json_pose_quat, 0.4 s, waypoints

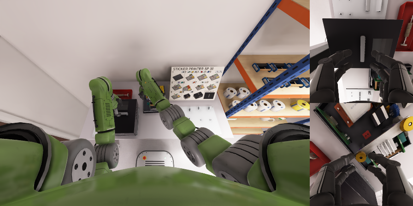R 555 69 113, 0 0 -100, -52 -85 0, 32, tips 18 -24 147, 18 24 147, -18 23 147, -18 -24 146. L 409 253 197, 0 0 -100, 100 0 0, 46, tips 18 31 147, 18 -31 147, -18 -31 146, -18 31 147. Base. Head 0 60. Camera 100 2 827, 50 0 -87, 0 -100 0
{"right": {"position": [0.555, 0.069, 0.113], "rotation": [0.002, 0.962, -0.272, -0.001], "gripper": 0.032, "thumb": [0.018, -0.024, 0.147], "index": [0.018, 0.024, 0.147], "middle": [-0.018, 0.023, 0.147], "ring": [-0.018, -0.024, 0.146]}, "left": {"position": [0.409, 0.253, 0.197], "rotation": [0.001, 0.706, 0.709, 0.001], "gripper": 0.046, "thumb": [0.018, 0.031, 0.147], "index": [0.018, -0.031, 0.147], "middle": [-0.018, -0.031, 0.146], "ring": [-0.018, 0.031, 0.147]}, "base": [0.000, 0.000, 0.000], "head": [0.002, 1.048]}

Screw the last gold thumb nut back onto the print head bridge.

{"right": {"position": [0.553, 0.062, 0.114], "rotation": [-0.001, 0.999, -0.043, 0.002], "ring": [-0.018, -0.023, 0.147]}, "left": {"position": [0.408, 0.253, 0.197], "thumb": [0.018, 0.030, 0.147], "index": [0.018, -0.031, 0.146], "middle": [-0.018, -0.032, 0.146], "ring": [-0.018, 0.032, 0.147]}}
